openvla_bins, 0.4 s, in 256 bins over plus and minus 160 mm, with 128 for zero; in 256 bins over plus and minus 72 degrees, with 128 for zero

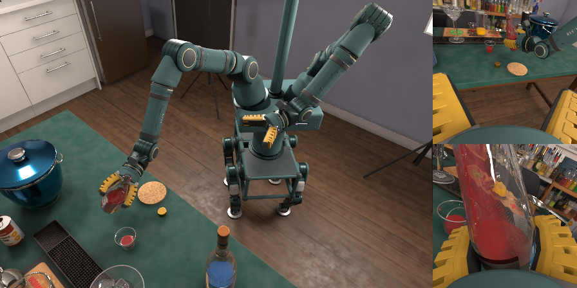R -313 166 918, -36 75 -56, -83 -53 -18, 54. L 118 -34 984, -87 44 -23, -48 -62 62, 87. Camera 869, 2 -72 -70

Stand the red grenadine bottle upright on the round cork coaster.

163 99 155 121 145 107 130 128 128 128 128 128 128 254
